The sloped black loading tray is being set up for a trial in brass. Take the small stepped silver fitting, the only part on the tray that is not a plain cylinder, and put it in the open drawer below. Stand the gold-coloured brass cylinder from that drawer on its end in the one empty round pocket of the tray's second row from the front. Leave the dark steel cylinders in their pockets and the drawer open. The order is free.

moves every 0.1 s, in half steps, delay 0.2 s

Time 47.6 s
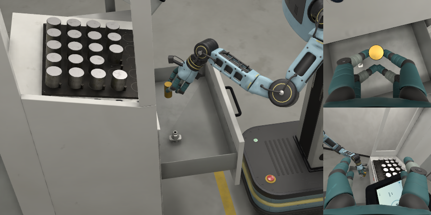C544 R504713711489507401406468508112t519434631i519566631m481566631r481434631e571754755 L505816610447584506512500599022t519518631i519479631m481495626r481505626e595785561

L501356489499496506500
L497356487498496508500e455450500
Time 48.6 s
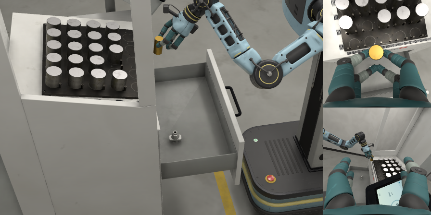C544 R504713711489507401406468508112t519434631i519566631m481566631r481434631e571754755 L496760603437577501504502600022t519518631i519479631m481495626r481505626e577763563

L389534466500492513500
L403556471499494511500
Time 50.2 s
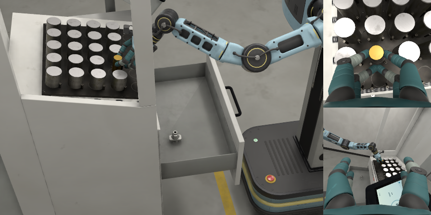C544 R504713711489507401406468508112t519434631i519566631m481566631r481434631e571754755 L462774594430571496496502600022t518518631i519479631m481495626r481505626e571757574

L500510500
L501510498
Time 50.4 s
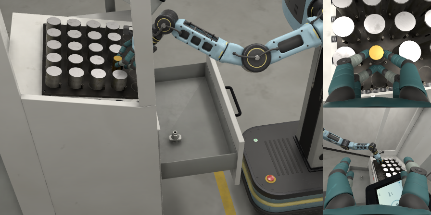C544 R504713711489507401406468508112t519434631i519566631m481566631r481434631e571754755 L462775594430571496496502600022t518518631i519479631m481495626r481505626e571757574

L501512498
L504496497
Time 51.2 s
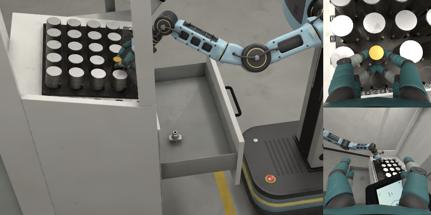C544 R504713711489507401406468508112t519434631i519566631m481566631r481434631e571754755 L461776594430571496496502600022t518518631i519479631m481495626r481505626e571758575

L504496500t500492497i500514495m500508496r500492496
Lt500501500i500499500m500499500r500501500
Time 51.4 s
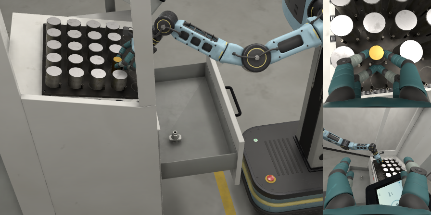C544 R504713711489507401406468508112t519434631i519566631m481566631r481434631e571754755 L461776594430571496496502600022t518518631i519479631m481495626r481505626e571758575

Lt500503500i500497500m500497500r500503500
Lt500504500i500495500m500495500r500504500
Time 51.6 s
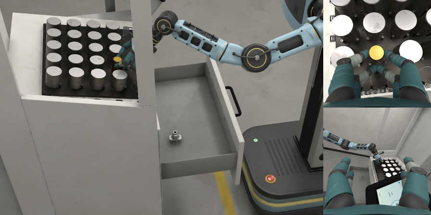C544 R504713711489507401406468508112t519434631i519566631m481566631r481434631e571754755 L461776595430571496496502600024t518519631i519478631m481494627r481505627e571758575

L505496498t500510500i500491500m500485503r500516503
L513480497t501507500m500483504r500517504
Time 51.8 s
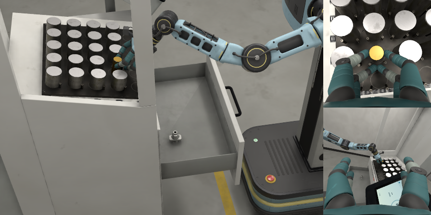C544 R504713711489507401406468508112t519434631i519566631m481566631r481434631e571754755 L461775595430571496496502600029t518521631i519476631m481492627r481507627e571758575

L525460499i500498500m500485503r500515503
L550438503m500491502r500509502
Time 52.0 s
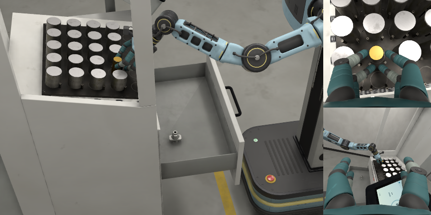C544 R504713711489507401406468508112t519434631i519566631m481566631r481434631e571754755 L462775595430571496496502600038t518526631i519472631m481485628r481515628e571758575

L577428508m500495501r500505501
L599428512i500502500m500497501
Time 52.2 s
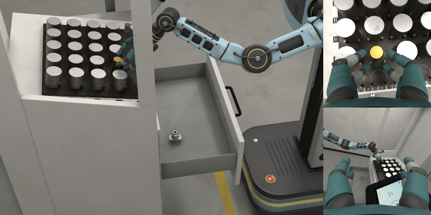C544 R504713711489507401406468508112t519434631i519566631m481566631r481434631e571754755 L464771595430571496496502600042t519528631i519470631m481476630r481523630e571758574

L612436514r500502500e523518458
L610450513e522516462
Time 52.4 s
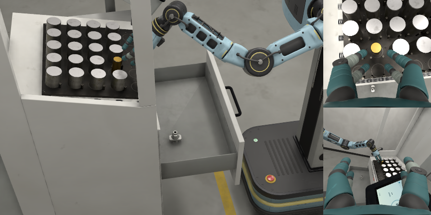C544 R504713711489507401406468508112t519434631i519566631m481566631r481434631e571754755 L470765596429571496496502600041t519528631i519471631m481474631r481526631e572759571

L600462510
L581474508
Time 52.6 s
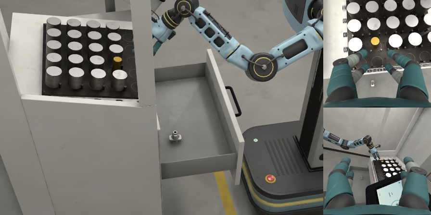C544 R504713711489507401406468508112t519434631i519566631m481566631r481434631e571754755 L480760597429570496496502600040t519528631i519472631m481473631r481527631e575761567

L564482506
L540490505
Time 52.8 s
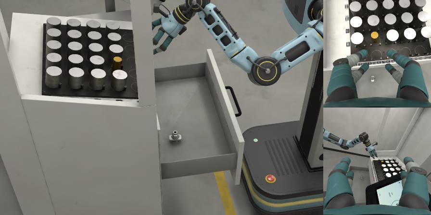C544 R504713711489507401406468508112t519434631i519566631m481566631r481434631e571754755 L488757598429570496497502600040t519528631i519472631m481473631r481528631e577763564

hold
hold
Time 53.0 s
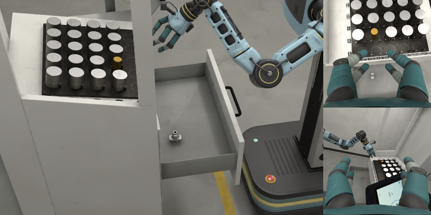C544 R504713711489507401406468508112t519434631i519566631m481566631r481434631e571754755 L492755599429570496497501600040t519528631i519472631m481473631r481528631e578764562

hold
hold
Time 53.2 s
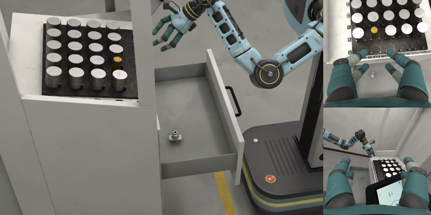C544 R504713711489507401406468508112t519434631i519566631m481566631r481434631e571754755 L494755599429571496496502600040t519528631i519472631m481473631r481528631e578764562

L504498497
hold
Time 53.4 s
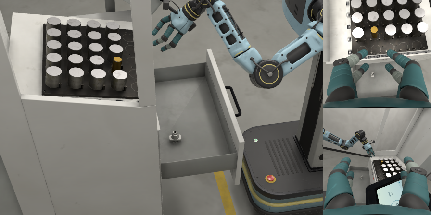C544 R504713711489507401406468508112t519434631i519566631m481566631r481434631e571754755 L494755599430571496496502600040t519528631i519472631m481473631r481528631e578764562

hold
hold
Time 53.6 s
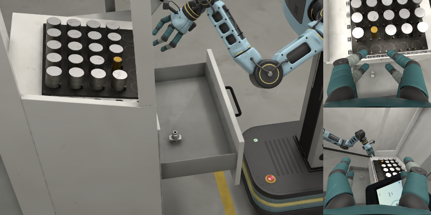C544 R504713711489507401406468508112t519434631i519566631m481566631r481434631e571754755 L494755599430571496496502600040t519528631i519472631m481473631r481528631e578764562

hold
hold
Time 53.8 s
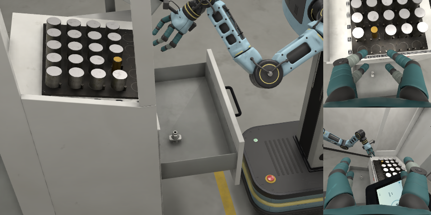C544 R504713711489507401406468508112t519434631i519566631m481566631r481434631e571754755 L494755599430571496496502600040t519528631i519472631m481473631r481528631e578764562

hold
hold
